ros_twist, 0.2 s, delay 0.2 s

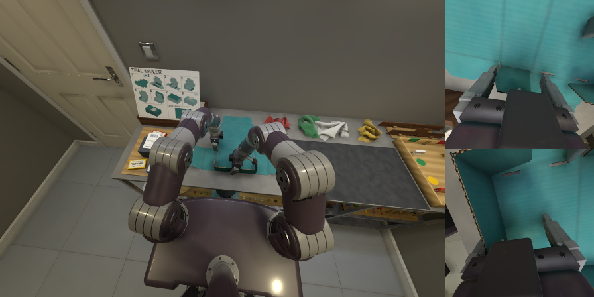R 418 -6 16, 2 26 -97, 100 2 2, 94. L 563 103 33, 7 -5 -100, -100 -1 -7, 94. Base. Head 6 58. Camera 7 8 858, 53 5 -85, 10 -99 0

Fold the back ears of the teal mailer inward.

right_twist: {linear: {x: 0.000, y: 0.000, z: 0.000}, angular: {x: 0.00, y: 0.00, z: 0.00}}
right_gripper: {position: 0.094}
left_twist: {linear: {x: -0.036, y: -0.001, z: 0.069}, angular: {x: 0.00, y: 0.00, z: 0.00}}
left_gripper: {position: 0.094}
cmd_vel: {linear: {x: 0.000, y: 0.000}, angular: {z: 0.00}}
head: {pan: 0.00, tilt: 0.00}
